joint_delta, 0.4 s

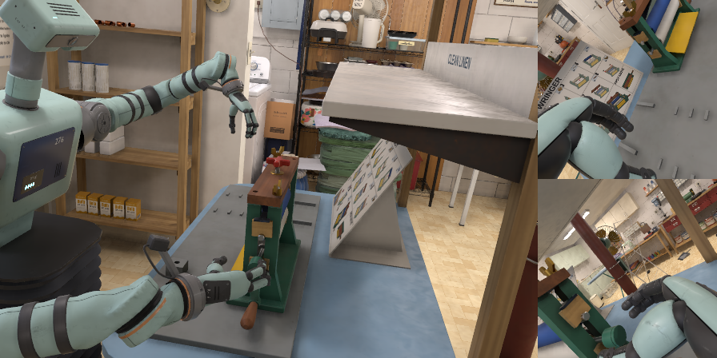R joints 42 58 -18 90 138 -39 32, 618 -211 137, 1 99 -11, 100 -1 0, 50, tips 13 8 104, 18 71 105, 3 71 105. L joints 18 92 25 102 134 -96 19, 469 419 216, 0 0 -100, -86 51 0, 48, tips 13 -9 104, 18 -69 105, 4 -70 105. Torso joints 155. Base. Camera 745 -881 504, -13 94 -30, 98 16 8

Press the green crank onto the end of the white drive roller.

R420630573631552533555500t500500500i500500500m500500500 L501501499499500500500501t500500500i500500500m500500500 B500500500
